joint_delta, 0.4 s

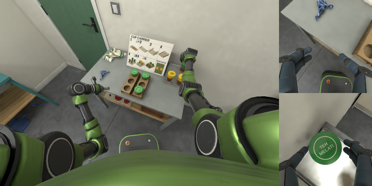R joints 22 47 50 8 -52 134, 769 -538 859, 9 -40 -91, -98 -22 0, 93, tips 0 -56 146, 12 55 147, -12 55 147. L joints 16 2 126 47 -103 87, 527 251 900, 50 3 -87, 5 -100 0, 69, tips 0 44 144, 12 -43 145, -12 -42 145. Torso joints 547. Base. Head -6 60. Camera 101 -8 1536, 50 -5 -87, -10 -99 0

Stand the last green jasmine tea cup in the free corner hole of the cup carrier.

R500500500500500500473t500514500i500486500m500484500 L500500500500500500501t500500500i500500500m500500500 B500500500 E499500
